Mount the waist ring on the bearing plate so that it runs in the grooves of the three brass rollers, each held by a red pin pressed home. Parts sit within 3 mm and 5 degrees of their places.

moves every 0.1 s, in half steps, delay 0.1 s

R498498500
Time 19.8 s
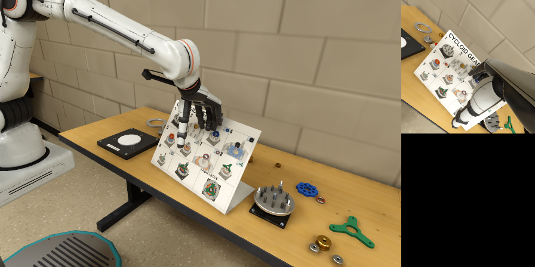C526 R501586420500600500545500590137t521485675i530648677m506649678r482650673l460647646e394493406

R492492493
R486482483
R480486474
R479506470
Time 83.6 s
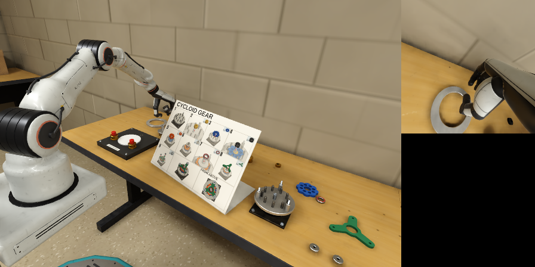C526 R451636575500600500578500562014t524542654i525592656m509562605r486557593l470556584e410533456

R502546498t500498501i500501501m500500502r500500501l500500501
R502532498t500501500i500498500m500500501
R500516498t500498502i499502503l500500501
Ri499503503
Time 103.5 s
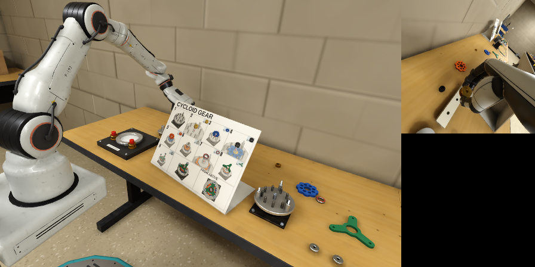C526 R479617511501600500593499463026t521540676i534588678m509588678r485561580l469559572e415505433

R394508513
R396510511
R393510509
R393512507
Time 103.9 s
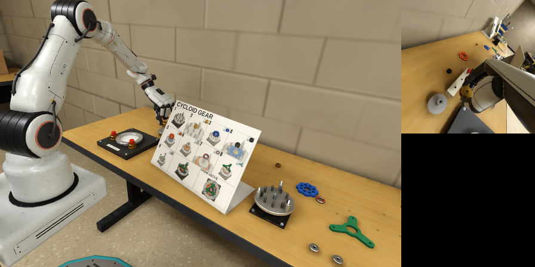C526 R457619515501600500593499463026t521540676i534588678m509588678r485561580l469559572e406504434

R395512505
R398512504
R417510504
R441508501
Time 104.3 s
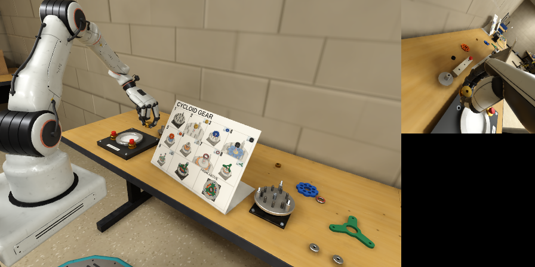C526 R435622517501600500593499463026t521540676i534588678m509588678r485561580l469559572e398505436

R469502501
R492498500
hold
hold
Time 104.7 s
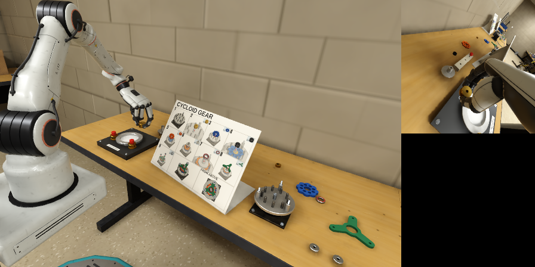C526 R431622517500600500593499463026t521540676i534588678m509588678r485561580l469559572e397505436

hold
hold
R503498495
hold
hold
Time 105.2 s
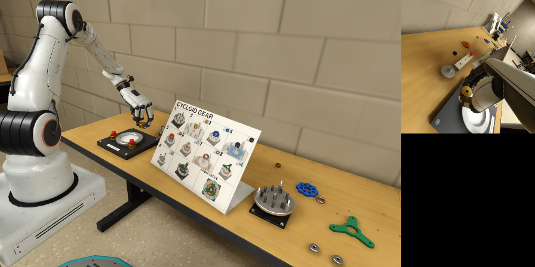C526 R431623517500600500593500463026t521540676i534588678m509588678r485561580l469559572e397505436

hold
R500518500
R500538502
R500544502
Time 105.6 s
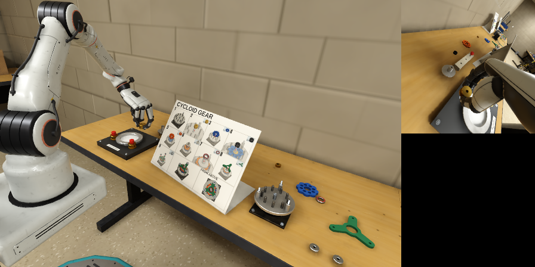C526 R431627517500600499593500463026t521540676i534588678m509588678r485561580l469559572e397507438

R500534498
R499520494
R496508491
R493500487
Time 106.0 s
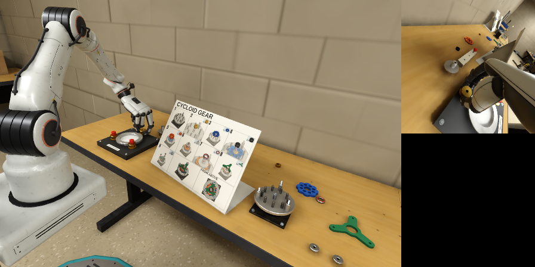C526 R431633517500600499593500463026t521540676i534588678m509588678r485561580l469559572e397509440

R493498485
R495498489
hold
hold
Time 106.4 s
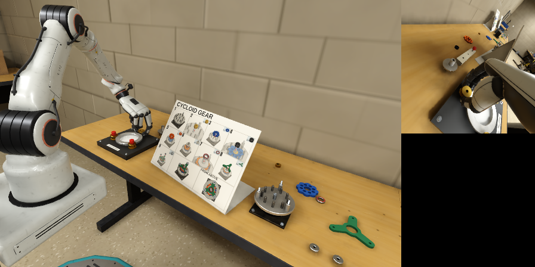C526 R430633515500600500593500463026t522540676i534588678m509588678r485561580l469559572e396508439

hold
Rt501504499i499498499m500498499
Rt499500500i500499500m500499500
Rt500499500i500501500m500501500
Rt500499500i500502500m500502500
Rt500498500i500502500m500503500
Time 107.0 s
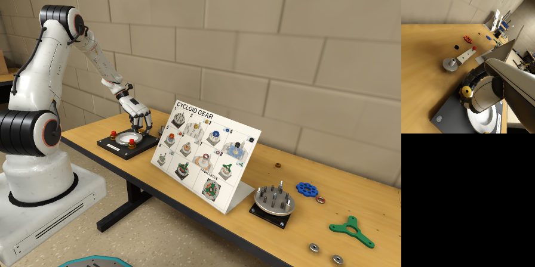C526 R430633515500600500593500463029t521539676i534589678m509589678r485561580l469559572e396508439

Rt500498500i500503500m500503500
Rt500493500i500511500m500510500r500497504l501498503
Rt500495500m500508500r501496505l500498504
Rt500498500i500506500r500498508l501497508
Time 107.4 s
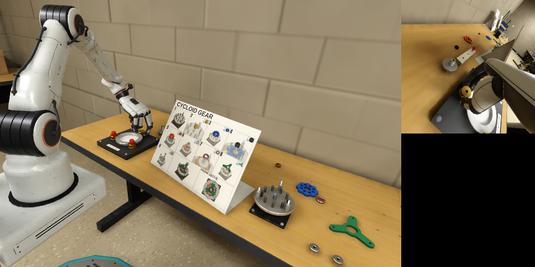C526 R430633515500600500593500463042t521534677i534598678m509597678r485559582l469558574e396508439

Rr500499506l501499505
R502486498i500499500
R502466498r500500503l501500502
R516448499502504500500r500500503l500500502
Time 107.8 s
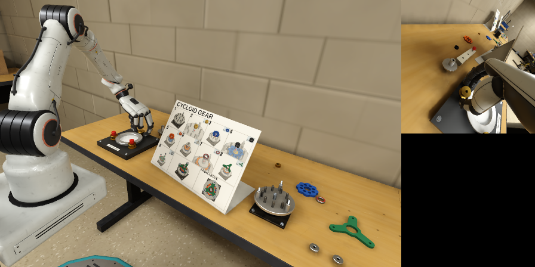C526 R430632515500600500593500463045t521533676i534600678m509599678r486557589l469556580e396507439

R540440497500512500500r500500503l500500502
R567452497500520500500r500500503l500500502
R590474499500528500500l501500502
R603490496500532500500
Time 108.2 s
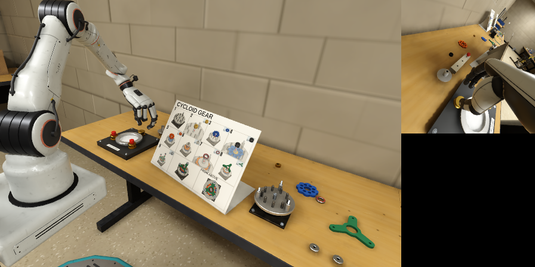C526 R437621515500600500590500456045t521533676i534600678m509599678r486557593l469556583e399505436

R605494491500534500500l501499501
R605494485500534500500
R602494481500534500500
R600494478500534498500
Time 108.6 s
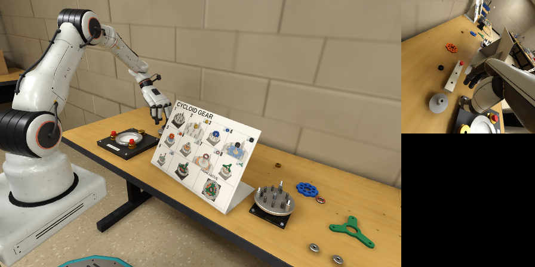C526 R460619513500600500576500435045t521533676i534600678m509599678r486557594l470555584e410510440

R599496476500534498500
R596498473500534498500
R594500469500534498500
R579502468500530498500
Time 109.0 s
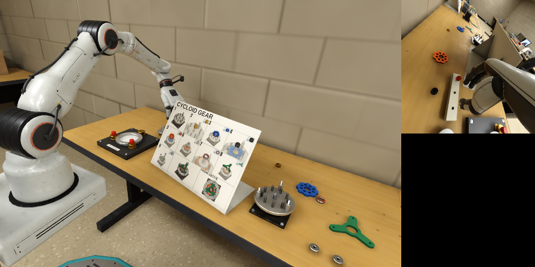C526 R484618507500600500554500416045t521533676i534600678m509599678r486557594l470555584e425520443

R559502469502522500500
R534500478502514500500
R514498489500506498500
hold
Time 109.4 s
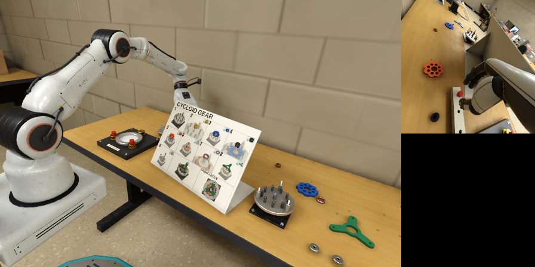C526 R495619502499600500540501408045t521533676i534600678m509599678r486557594l470555585e431523443

hold
R500498498
hold
R498508500t500505500i500494500m500495500
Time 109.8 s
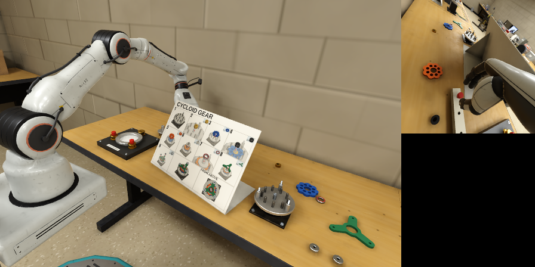C526 R495619502500600500540500408045t521533676i534600678m509599678r486557594l470555585e431523443

R497526503
R497540503i500494500m500495500
R498538500t500504500i500496500m500496500
R500528498t500501500i499498500m500499500
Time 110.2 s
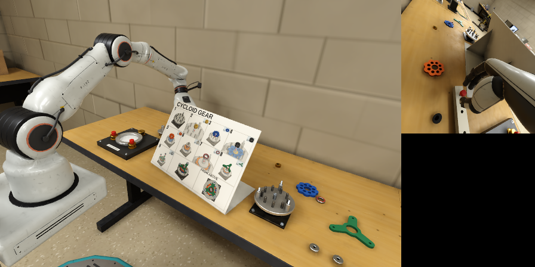C526 R494626503500600499540499408033t522539677i534593678m509593678r486557594l470555585e431526445

R500518498t500505499i499496499m500497499r500500498l500501498
R500510498t499500500i500499500m500499500r500500499l500501500
Rt500503499i500498499m500498499l500500499
Rt500500501i500502500m500501500r500500501l500499501
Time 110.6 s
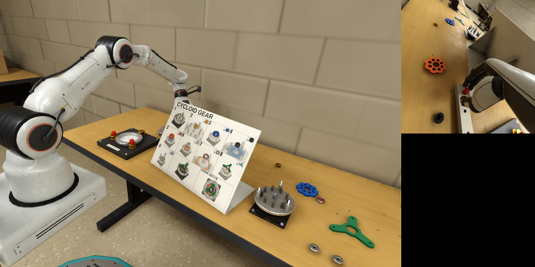C526 R494629502500600500540500409027t521542676i533590678m509591677r486557593l470556584e431527446

hold
Rm500501501
Rt500504500i500495501m500495501
Rt500506499i500490500m500490500
Rt500506500i500494500m500494500
Rt500504500i500495500m500495500
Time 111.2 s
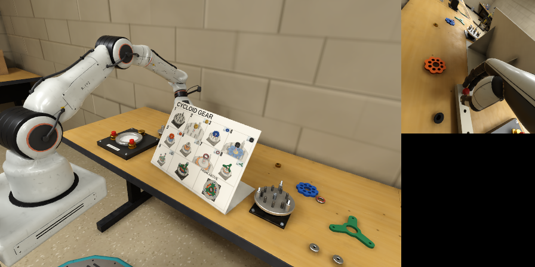C526 R494629502500600500540500408018t521546676i533585678m509585678r486557594l469555584e431527446

Rt500499500i500499500m500499500
Rt500503499i500497499m500497499r500500499l501501499
Rt501507497i499496498m499496497r500500496l501501497
Rt501510497l501501496
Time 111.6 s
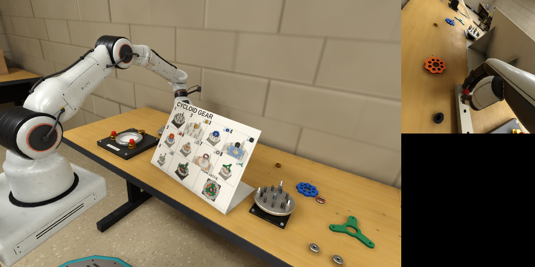C526 R494629502500600500540500408015t521547677i534583678m509583678r486557593l470556584e431527446

Rr500500496l501501496
Ri500495499m500496499r500500496l501501496
R500488498t500508498r500501496
R500470498r500501496l500501497
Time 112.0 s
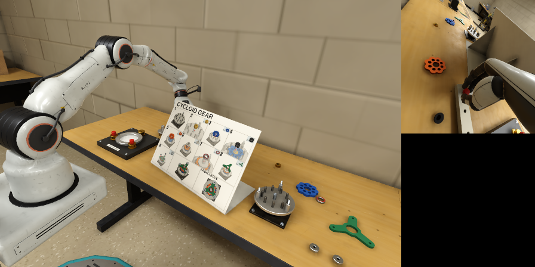C526 R494629502500600500540500408013t522548676i534582678m509583677r486557587l470557578e431527446

R500454500r500501496l500501497
R500450500
R496458511500498500500r500501496l500501497
R494468528500496500500
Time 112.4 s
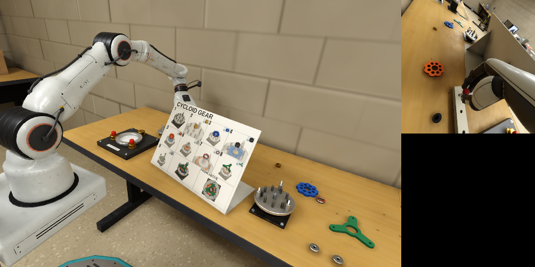C526 R494621503500600500540500409013t521548676i534582678m509582678r486558583l470558575e431524444

R482490549500492500500
R470508570500488500500r499502499l500501499
R448514569500488500500
R423506552500490500500
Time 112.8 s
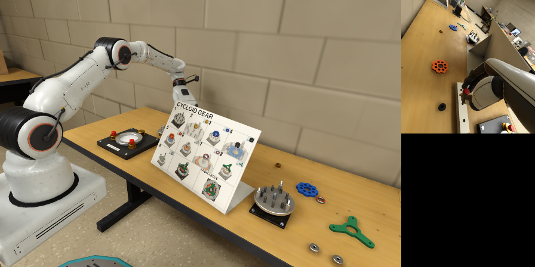C526 R490618515500600500546500411013t521548676i534582678m509582678r486559580l469560573e427533451

R409490524502492500500r500502499
R405478496
R403472478
R404472472
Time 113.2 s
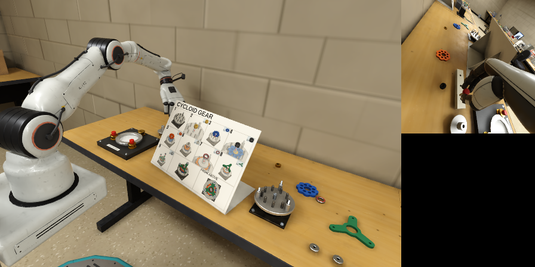C526 R470616519501600500550500414013t521548676i534582678m509582678r486561579l469560572e417524449

R402480475
R397488480498502502500
R398498486
R400506493498504502500
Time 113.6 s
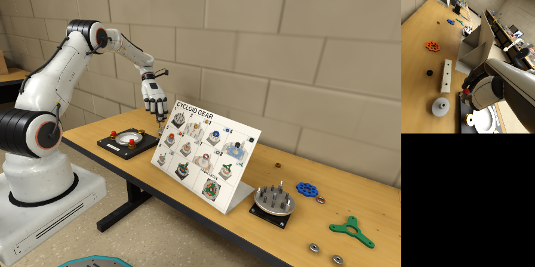C526 R449613515501600501550500413013t521548676i534582678m509582678r486561579l469560572e407515445

R411510495
R429508495
R458504495
R483500496498502502500
